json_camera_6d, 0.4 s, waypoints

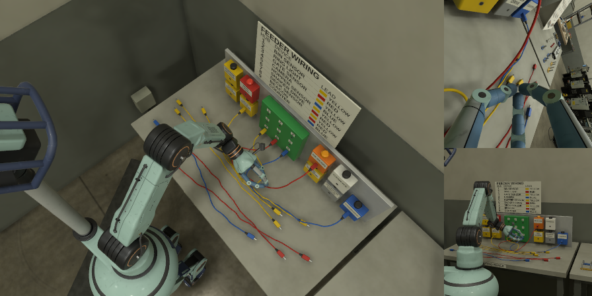R 160 133 1275, 67 72 17, -43 57 -70, 4, tips 0 -10 147, 9 5 147, -8 5 147. Base. Camera 1343, -5 -40 -92
{"arm": {"position": [0.160, 0.133, 1.275], "rotation": [0.605, -0.396, -0.691, -0.431, 0.567, -0.702], "gripper": 0.004, "thumb": [0.000, -0.010, 0.147], "index": [0.009, 0.005, 0.147], "middle": [-0.008, 0.005, 0.147]}, "base": [0.000, 0.000, 0.000]}

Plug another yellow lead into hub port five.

{"arm": {"position": [0.165, 0.178, 1.267], "rotation": [0.604, -0.183, -0.776, -0.664, 0.422, -0.617], "gripper": 0.004, "thumb": [0.000, -0.010, 0.147], "index": [0.008, 0.005, 0.147], "middle": [-0.008, 0.005, 0.147]}, "base": [0.000, 0.000, 0.000]}
